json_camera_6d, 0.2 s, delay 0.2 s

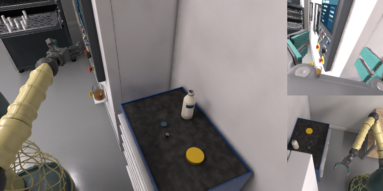R -379 -255 1007, 8 -61 79, 100 8 -4, 112. Camera 1888, -2 -73 -68
{"arm": {"position": [-0.379, -0.255, 1.007], "rotation": [0.033, -0.787, -0.616, 0.996, 0.077, -0.045], "gripper": 0.112}}

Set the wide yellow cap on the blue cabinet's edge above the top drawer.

{"arm": {"position": [-0.300, -0.191, 0.999], "rotation": [0.093, -0.809, -0.580, 0.970, 0.206, -0.132], "gripper": 0.112}}
